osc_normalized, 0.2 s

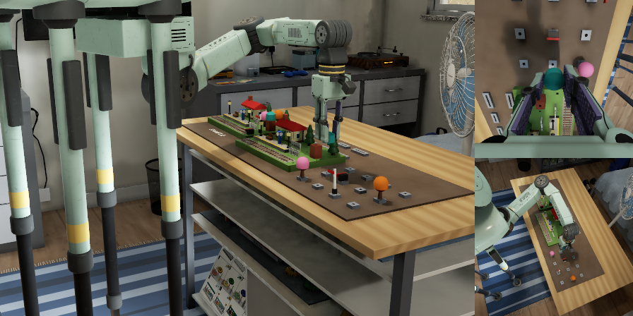R 482 -314 123, 0 -1 -100, -95 31 0, 30. Base. Camera -673 -1133 478, 68 67 -29, 70 -71 0

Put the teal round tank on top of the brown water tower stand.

[0.199, 0.249, -0.023, 0.001, -0.003, 0.013, 0.64, 0.000, 0.000, 0.000]
